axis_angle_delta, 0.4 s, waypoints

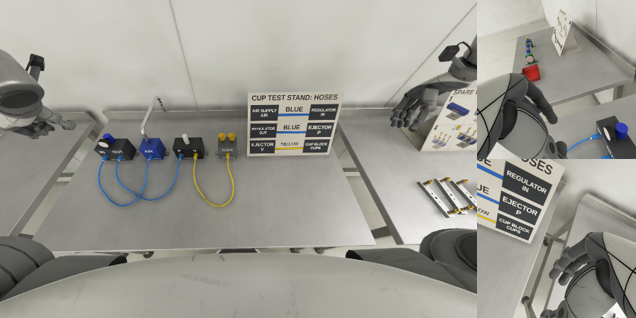R 479 -520 1166, -50 13 -86, 83 -21 -52, 43, tips 14 21 134, 25 80 135, 7 80 135, -11 81 131. L 476 517 1172, 35 3 -94, 10 -100 0, 15, tips 16 -29 122, 18 -72 124, 7 -47 80, -11 -43 71. Base. Camera 126 -3 1507, 57 -1 -82, -2 -100 0

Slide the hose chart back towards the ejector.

right position: 0.0 -0.1 -0.1; rotation: -0.44 0.86 0.25 0.1; thumb: 0.0 0.0 0.0; index: 0.0 -0.1 0.0; middle: 0.0 -0.1 0.0; ring: 0.0 -0.1 0.0
left position: 0.0 -0.1 0.0; rotation: -0.79 0.46 0.41 0.1; gripper: 1.5; thumb: 0.0 0.0 0.0; index: 0.0 0.0 0.0; middle: 0.0 0.0 0.0; ring: 0.0 0.0 0.0
base: 4.9 -5.7 0.0
